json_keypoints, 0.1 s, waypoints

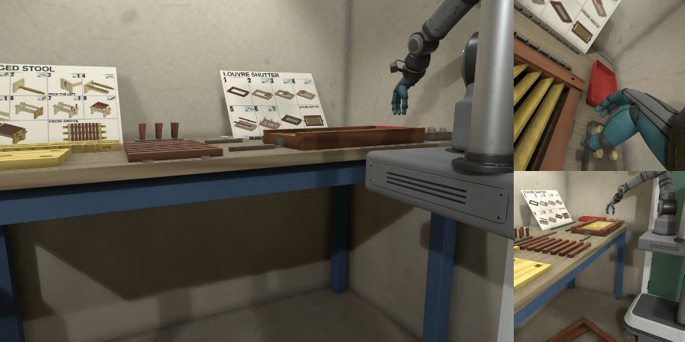R 524 -184 893, 0 0 -100, 95 -32 0, 46, tips 13 10 105, 18 68 105, 4 69 105. Base. Camera -389 582 893, 94 -29 -17, -30 -95 -2
{"arm": {"points": [524.3, -184.6, 1012.9, 492.8, -173.6, 893.0, 555.4, -194.8, 892.8], "thumb": [12.9, 9.9, 104.7], "index": [17.9, 68.2, 105.1], "middle": [3.5, 69.0, 105.4]}, "base": [0.0, 0.0, 0.000]}

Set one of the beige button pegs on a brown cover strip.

{"arm": {"points": [526.0, -187.9, 1011.5, 497.1, -177.7, 891.6, 554.4, -197.1, 891.5], "thumb": [12.8, 14.9, 104.6], "index": [17.9, 63.2, 105.1], "middle": [3.5, 64.0, 105.4]}, "base": [-0.1, 0.0, 0.001]}
